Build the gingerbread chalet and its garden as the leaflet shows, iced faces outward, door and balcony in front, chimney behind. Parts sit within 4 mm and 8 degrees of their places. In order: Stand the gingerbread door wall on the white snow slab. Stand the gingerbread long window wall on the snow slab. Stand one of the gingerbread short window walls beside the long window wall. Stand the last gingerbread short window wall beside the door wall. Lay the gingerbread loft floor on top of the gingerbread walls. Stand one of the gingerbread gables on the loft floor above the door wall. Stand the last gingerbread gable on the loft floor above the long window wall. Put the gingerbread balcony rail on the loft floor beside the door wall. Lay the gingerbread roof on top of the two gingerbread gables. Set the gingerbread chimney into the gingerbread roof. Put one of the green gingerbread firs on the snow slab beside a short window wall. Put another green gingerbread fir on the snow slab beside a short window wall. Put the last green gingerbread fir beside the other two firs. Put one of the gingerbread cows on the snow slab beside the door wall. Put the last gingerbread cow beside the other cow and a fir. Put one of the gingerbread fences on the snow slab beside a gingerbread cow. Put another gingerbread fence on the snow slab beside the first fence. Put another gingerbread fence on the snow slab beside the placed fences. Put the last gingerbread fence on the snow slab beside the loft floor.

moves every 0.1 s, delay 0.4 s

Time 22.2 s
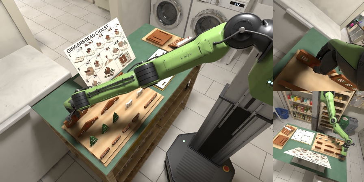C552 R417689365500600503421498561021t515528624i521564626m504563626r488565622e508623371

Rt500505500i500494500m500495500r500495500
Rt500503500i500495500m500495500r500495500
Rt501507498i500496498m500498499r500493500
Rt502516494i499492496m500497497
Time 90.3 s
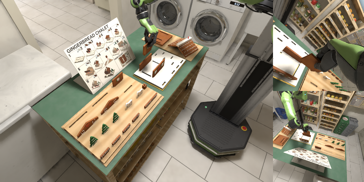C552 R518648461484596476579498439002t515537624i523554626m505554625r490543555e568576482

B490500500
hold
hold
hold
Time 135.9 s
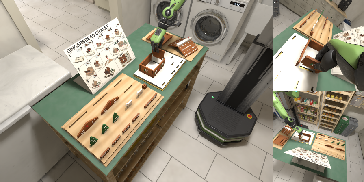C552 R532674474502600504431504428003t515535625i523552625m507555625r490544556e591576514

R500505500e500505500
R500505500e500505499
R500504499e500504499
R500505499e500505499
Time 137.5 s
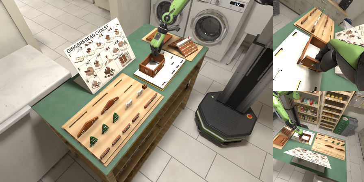C552 R532682475502600504431504428003t515535625i523552625m507555625r490544556e591583514

R500502499
R500502500
R500501500
Rt504510497i499493497m499496498
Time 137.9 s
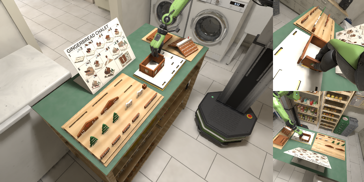C552 R532684475502600504431504428003t515535625i523552625m507555625r490544556e591585514

hold
hold
hold
R500500500500499500500
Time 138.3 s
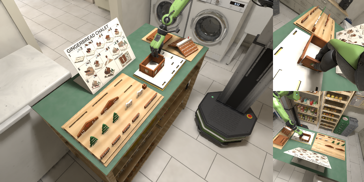C552 R532684474502600504431504428003t515535625i523552625m507555625r490544556e591586514

hold
R500500499501498501500
R501500499
R501500500500499500500
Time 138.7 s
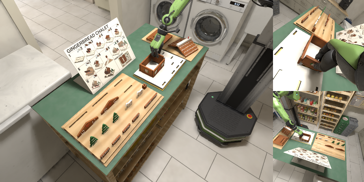C552 R532684474502600504431504427003t515535625i524553625m506555625r490544556e591586514

hold
R500500500
hold
hold
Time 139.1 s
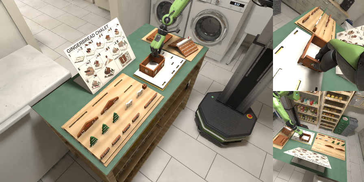C552 R532684474501600505433504426003t515535625i524553625m506555625r490544556e591586513

hold
R500501500t502510497
R500502500
R500502500
R500503499
R500504500
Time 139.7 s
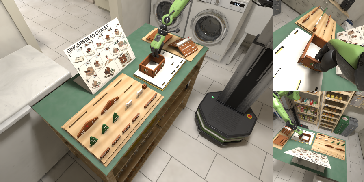C552 R532684474502600505433504426003t515535625i524553625m506555625r490544556e591586513

R500504500
R500504500
R500504500
R500504500
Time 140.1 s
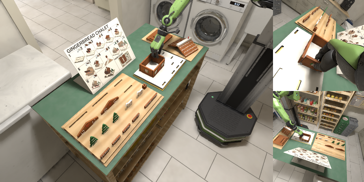C552 R532686474502600504433504426003t515535625i524552625m506555625r490544556e591587514

R500504499
R501503499
R501503500
hold
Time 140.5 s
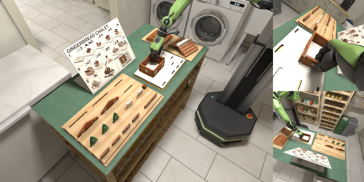C552 R532688475502600504433504426003t515535625i524552625m506555625r490544556e591589514

R500501500
R500500500
hold
hold
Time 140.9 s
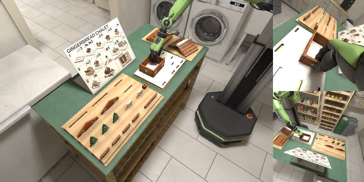C552 R532689474502600504433504426003t515535625i524552625m506555625r490544556e591591514

hold
hold
Rt501506498i499496498m500498499
Rt500501500i500499500m500499500
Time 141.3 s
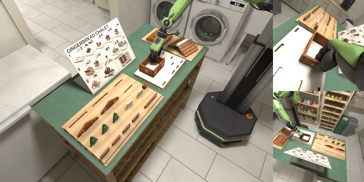C552 R532689474502600504433504426003t515535625i524552625m506555625r490544556e591591514

Rt500499500i500501500m500501500
Rt500498500i500503500m500503500
Rt500497500i500504500m500504500
Rt500494500i500510500m500507500r500499502
Rt500487499i500516500m500515500r500498506
Ri500516500m500515500r500497506
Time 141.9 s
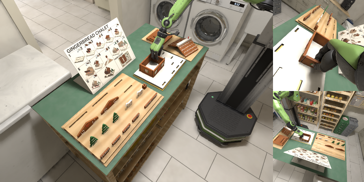C552 R532689474502600504433504426006t515533625i524553626m506555625r490544556e591591514

Rr500498507
hold
Rr500500503
Rr500500502
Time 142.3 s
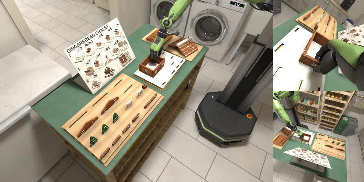C552 R532689474502600504433504426027t515524625i524566625m506567625r490542559e591591514

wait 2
R500498500
R500493500e500493500
R501486500e500486500
R501479500e500480501
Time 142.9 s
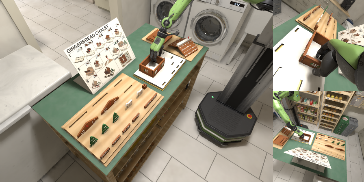C552 R532689474502600504433504426039t515519624i524574625m506574625r490540566e591591514

R501473500e500477501
R501471500e501477502
R501473500e500477501
R502475500e500478500
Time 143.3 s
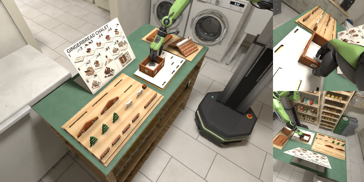C552 R532686474502600504433504426040t515519624i524574625m506574625r490540566e591588513

R502475500e500478500
R502476500e500478500
R502476500e500478500
R502479500e500478499
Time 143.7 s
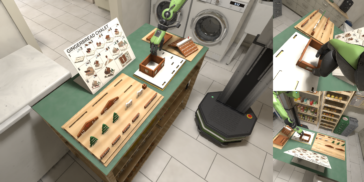C552 R532675474502600503433504425040t515519624i524574625m506574625r490540566e592578514

R502486500e500482499
R501494500
hold
hold
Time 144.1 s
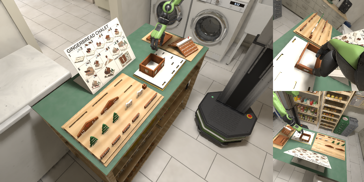C552 R532665474502600504433504425040t515519624i524574625m506574625r490540566e592568514

hold
hold
Ri500501500
Rt500492502i500511500m500505501r500500502
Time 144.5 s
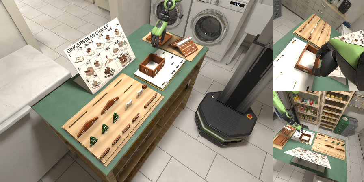C552 R533662474502600504433504426040t515519624i524574625m506574625r490540566e591563514

Rt500474500i499530496m500521499r499503518
Rt500458492i498541490m499540492r498529544
Rt501456483i497543482m498546485r498566544
Rt500469483r499581520
Rt498485489
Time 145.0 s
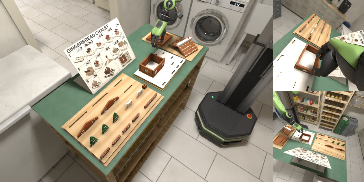C552 R533662474502600504433504426043t514518625i524576626m506575625r490540566e591563514

Rt500495495i500504497m499507495
Rt501498497r500512493
B499500500
Rm500501499 B492500500
